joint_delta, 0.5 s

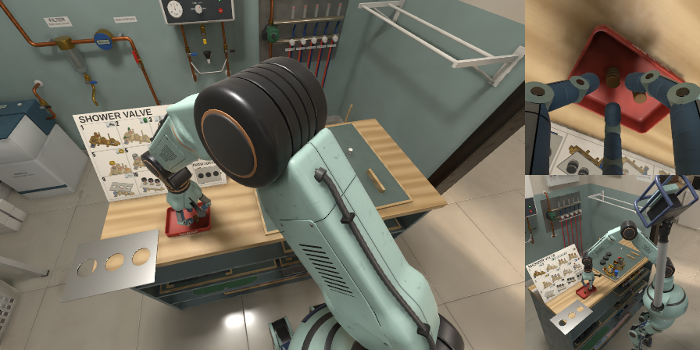R joints -34 34 96 -6 44 -49, 425 298 56, -1 0 -100, 5 100 0, 30, tips 0 -23 146, 20 11 146, -20 12 146. Torso joints 285. Base. Head -17 52. Camera 44 188 669, 59 -18 -78, -30 -96 0

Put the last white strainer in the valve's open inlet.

R560396511516593469501t500500500i500500500m499500500 B500500500
